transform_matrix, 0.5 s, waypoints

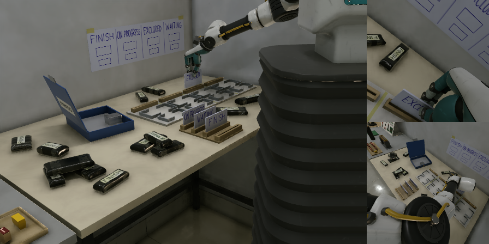R 321 -757 85, 7 -4 -100, 76 -64 8, 0, tips 15 38 124, 23 51 125, 7 51 125, -10 43 56, -22 42 51. Base. Camera 293 804 476, 4 -93 -37, -100 -3 -3
matrix: 0.643 0.762 0.070 0.321 0.766 -0.642 -0.045 -0.757 0.011 0.082 -0.997 0.085; gripper: 0.000; thumb: 0.015 0.038 0.124; index: 0.023 0.051 0.125; middle: 0.007 0.051 0.125; ring: -0.010 0.043 0.056; little: -0.022 0.042 0.051
base: 0.000 0.000 0.000

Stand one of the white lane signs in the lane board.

matrix: 0.644 0.762 0.070 0.320 0.765 -0.642 -0.045 -0.759 0.010 0.082 -0.997 0.080; thumb: 0.018 0.056 0.117; index: 0.021 0.041 0.121; middle: 0.005 0.042 0.120; little: -0.021 0.040 0.053
